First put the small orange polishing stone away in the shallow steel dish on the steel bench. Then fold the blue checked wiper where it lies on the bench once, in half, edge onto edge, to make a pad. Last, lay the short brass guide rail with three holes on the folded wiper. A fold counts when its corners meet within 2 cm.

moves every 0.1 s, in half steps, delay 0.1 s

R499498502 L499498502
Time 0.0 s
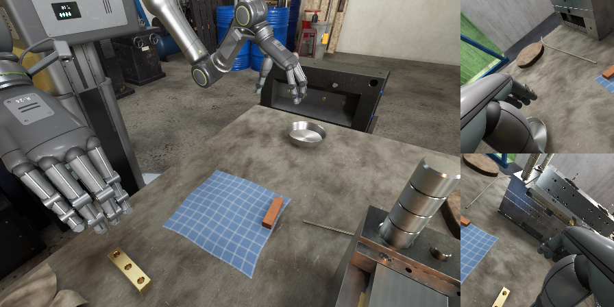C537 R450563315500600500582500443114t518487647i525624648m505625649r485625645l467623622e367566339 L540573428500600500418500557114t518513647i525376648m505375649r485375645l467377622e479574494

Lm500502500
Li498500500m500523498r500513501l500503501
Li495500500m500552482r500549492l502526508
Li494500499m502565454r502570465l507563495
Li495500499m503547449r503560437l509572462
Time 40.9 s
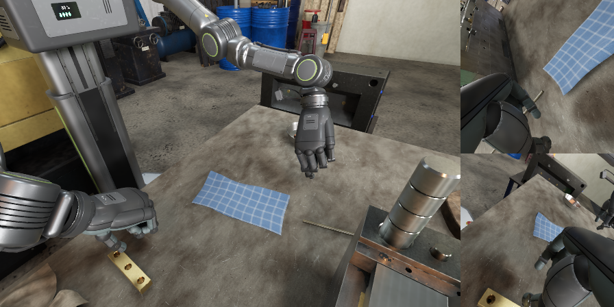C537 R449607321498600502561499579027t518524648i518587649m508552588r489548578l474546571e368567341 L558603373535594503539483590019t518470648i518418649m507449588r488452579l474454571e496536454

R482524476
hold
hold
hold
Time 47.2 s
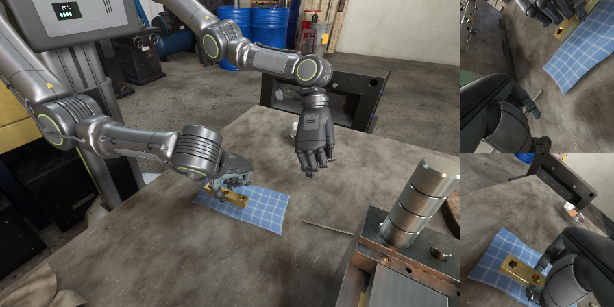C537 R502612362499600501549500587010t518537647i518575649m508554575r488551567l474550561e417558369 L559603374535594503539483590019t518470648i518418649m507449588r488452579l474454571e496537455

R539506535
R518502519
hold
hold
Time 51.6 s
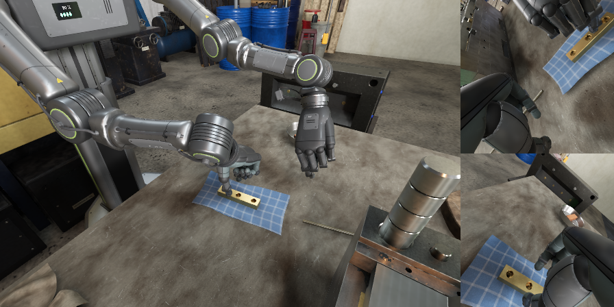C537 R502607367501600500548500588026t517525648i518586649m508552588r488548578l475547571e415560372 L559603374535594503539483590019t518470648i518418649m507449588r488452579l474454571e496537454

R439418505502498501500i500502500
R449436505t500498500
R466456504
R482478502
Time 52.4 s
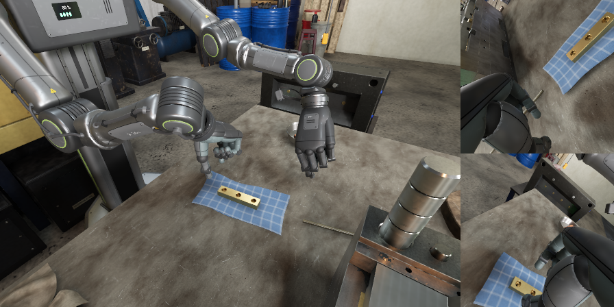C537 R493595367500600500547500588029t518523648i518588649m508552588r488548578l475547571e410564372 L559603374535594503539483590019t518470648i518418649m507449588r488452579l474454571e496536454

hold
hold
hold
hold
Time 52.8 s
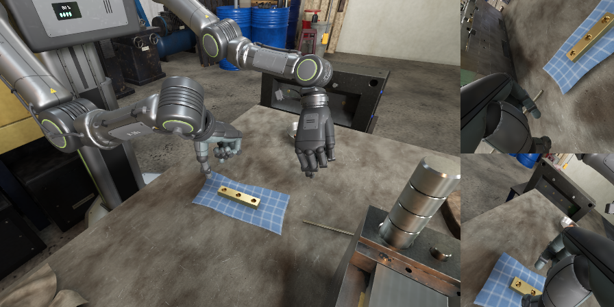C537 R493595367500600500547500588029t518523648i518588649m508552588r488548578l475547571e410564372 L559603374535594503539483590019t518470648i518418649m507449588r488452579l474454571e496537454

hold
hold
hold
hold
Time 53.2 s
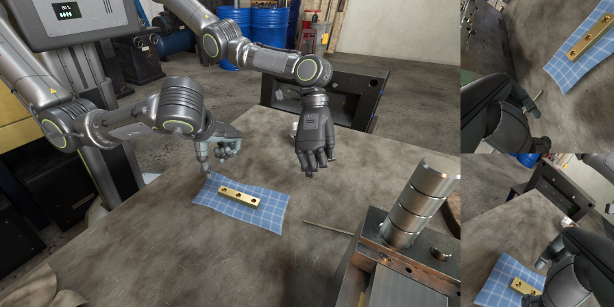C537 R493595367500600500547500588029t518523648i518588649m508552588r488548578l475547571e410564372 L559603374535594503539483590019t518470648i518418649m507449588r488452579l474454571e496537454

done
